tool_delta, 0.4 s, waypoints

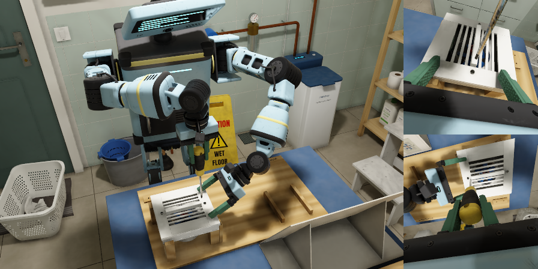R -32 673 816, 1 100 0, -94 1 -34, 33. L -13 857 815, -81 53 -26, -30 0 95, 109. Base. Camera 988, -2 59 81, 100 3 0

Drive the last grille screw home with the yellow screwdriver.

R501530501500500407467 L494501503500498500500 B500500500
